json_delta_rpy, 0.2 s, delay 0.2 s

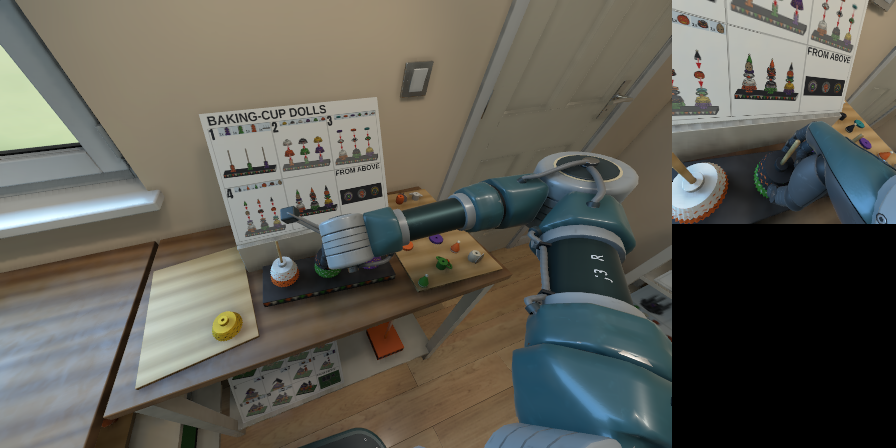R 476 -92 853, 17 25 -95, 82 -57 0, 32, tips 14 14 124, 15 78 126, 6 44 67, -10 42 59, -21 40 54. Base. Head -14 43. Camera 133 -24 1282, 71 -18 -69, -25 -97 0

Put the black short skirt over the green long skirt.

{"arm": {"position": {"x": 0.2, "y": 0.5, "z": -2.5}, "grip": 0.17}}
